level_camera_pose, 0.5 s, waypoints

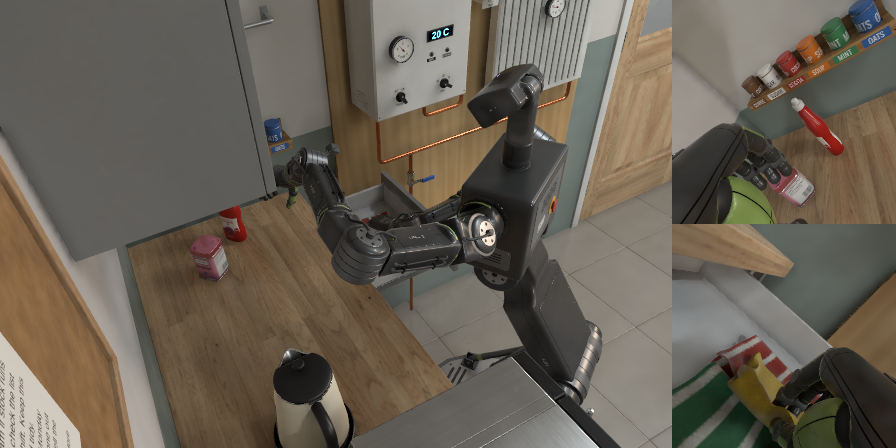R 19 1195 1389, -24 93 27, -59 -36 72, 1, tips 15 42 122, 21 58 125, 4 58 125, -12 55 122, -27 57 109. L -217 786 1105, -18 97 16, 73 24 -64, 42, tips 15 -19 124, 21 -75 125, 4 -75 125, -12 -76 122, -27 -78 109. Base. Camera 2002, -6 62 78, 100 9 0
R505799597476593527441464572001t500500500i500500500m500500500r500500500l500500500 L446697526482597516573524436042t500500500i500500500m500500500r500500500l500500500 B500500500

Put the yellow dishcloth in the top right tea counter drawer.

R507799594484597519438475575030t500482502i500512500m500512500r500515500l500514500 Ll500499500
